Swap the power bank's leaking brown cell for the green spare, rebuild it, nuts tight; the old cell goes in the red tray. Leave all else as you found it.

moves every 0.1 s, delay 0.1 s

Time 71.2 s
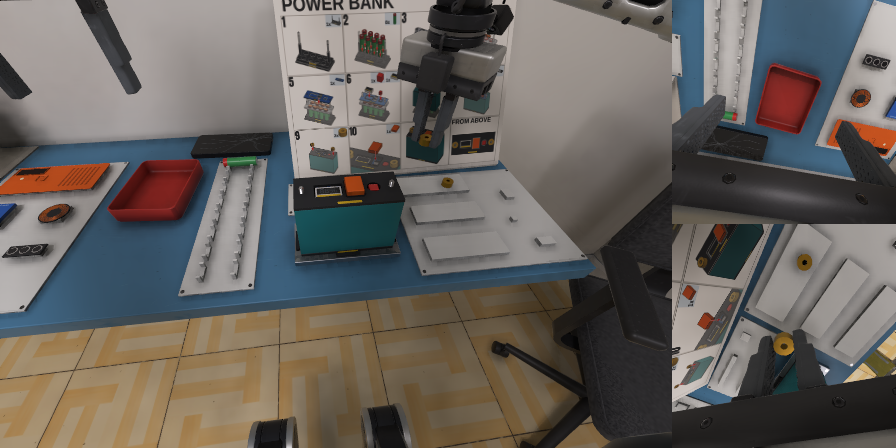C548 R540559345500600500563500422019e597517303 L429532329500600500401500488110e394508275

R506544504501546500500
R502537501501535500500e503511500
R501526500500523500500e501505500
R500517500500512500500e501505500
R500512500
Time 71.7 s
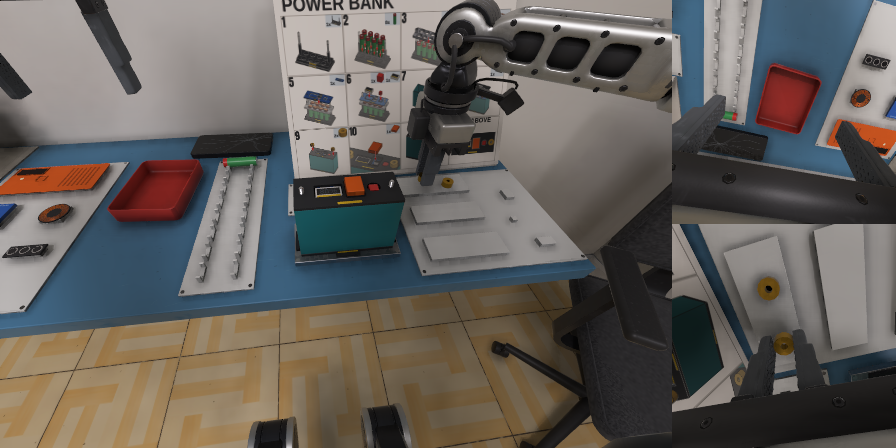C548 R542578347501600500503500400019e599522303 L429532329500600500401500488110e394508275

R500506500
R500502500500500501500
hold
R500500500500500500500
R500500500500500500540
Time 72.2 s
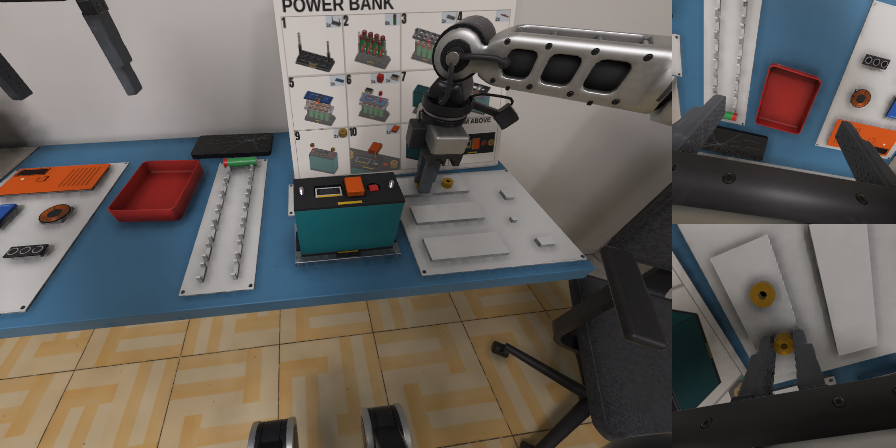C548 R542580347500600500501500400019e599524302 L429532329500600500401500488110e394509275

R500500500500500500540
R500500500500500500539
hold
hold
hold
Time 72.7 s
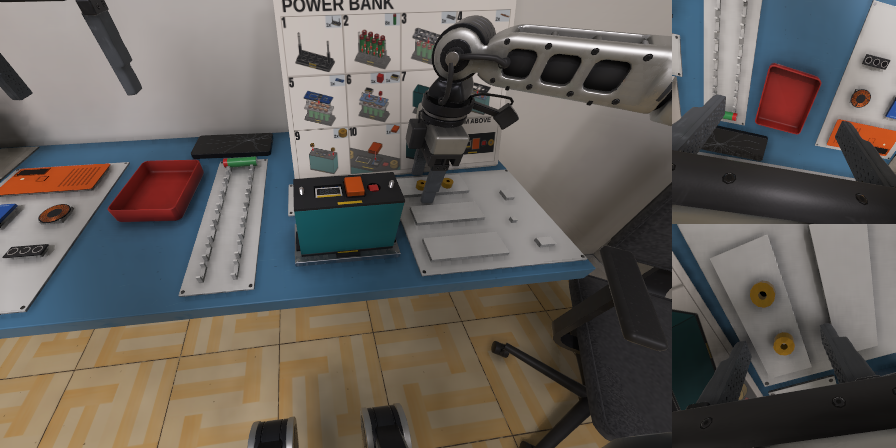C548 R542580347500600500501500400070e599524302 L429532329500600500401500488110e394509275

R500498500
R500489500
R500478500
R499463500500499500500
R497451498
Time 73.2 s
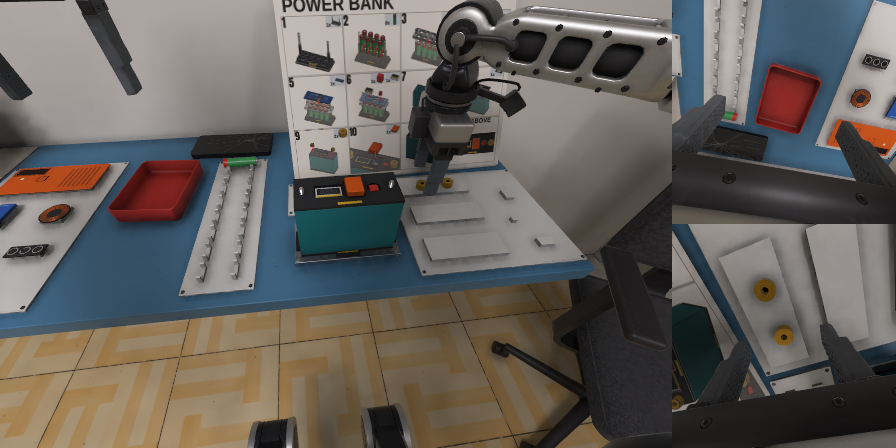C548 R542571347500600500501500400070e599520302 L429532329500600500401500488110e394509275

R490446492500498500500
R481450484500498500500
R470464475500497500500
R461479467500496500500e482483505
R456492463500496500500e478486507
